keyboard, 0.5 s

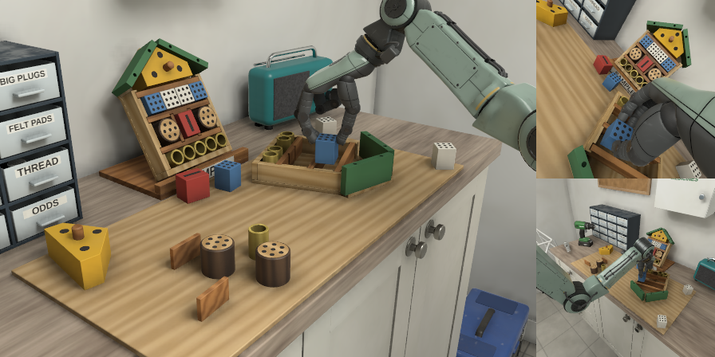R 112 355 1020, 0 100 -1, -95 0 30, 32, tips 20 29 148, 31 81 149, 8 81 149, -13 51 67. Base. Camera 469, 0 40 92, 100 0 0

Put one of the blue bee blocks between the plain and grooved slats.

> d1 f2 x15
